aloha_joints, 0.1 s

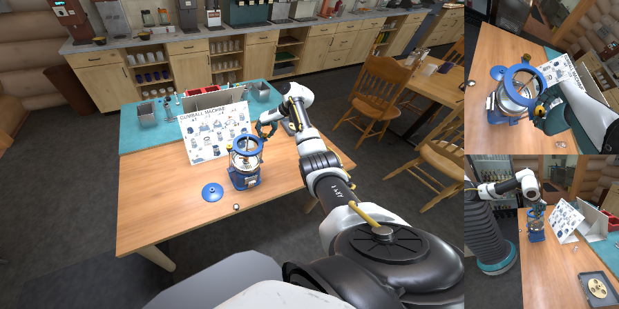R joints 44 35 61 59 -92 -61, 552 -433 296, 0 0 -100, 64 77 0, 18, tips 16 30 124, 25 64 125, 6 63 124, -10 43 56, -22 42 51. Torso joints 459. Base. Head -25 48. Camera 64 -39 839, 61 -28 -75, -42 -91 0
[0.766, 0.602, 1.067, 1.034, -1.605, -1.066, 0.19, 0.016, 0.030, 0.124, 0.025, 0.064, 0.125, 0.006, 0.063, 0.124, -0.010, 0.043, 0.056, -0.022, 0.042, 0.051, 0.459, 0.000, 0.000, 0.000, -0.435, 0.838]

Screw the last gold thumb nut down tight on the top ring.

[0.761, 0.601, 1.057, 1.034, -1.595, -1.077, 0.04, 0.017, 0.047, 0.119, 0.023, 0.054, 0.122, 0.006, 0.057, 0.123, -0.010, 0.043, 0.056, -0.021, 0.042, 0.051, 0.459, 0.000, 0.000, 0.000, -0.432, 0.839]
